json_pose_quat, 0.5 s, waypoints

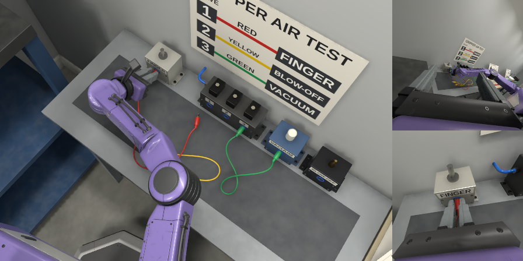R 670 76 55, 81 -17 -57, -21 -98 0, 13. L 320 459 367, 72 -69 -7, -64 -71 30, 94. Camera 206 -293 1010, 34 16 -93, 42 -91 0
{"right": {"position": [0.670, 0.076, 0.055], "rotation": [0.047, 0.880, -0.092, 0.464], "gripper": 0.013}, "left": {"position": [0.320, 0.459, 0.367], "rotation": [0.345, 0.712, -0.166, 0.589], "gripper": 0.094}}

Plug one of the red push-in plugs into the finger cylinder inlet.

{"right": {"position": [0.676, 0.074, 0.055], "rotation": [0.051, 0.877, -0.092, 0.469], "gripper": 0.000}, "left": {"position": [0.322, 0.458, 0.367], "rotation": [0.346, 0.712, -0.167, 0.587]}}
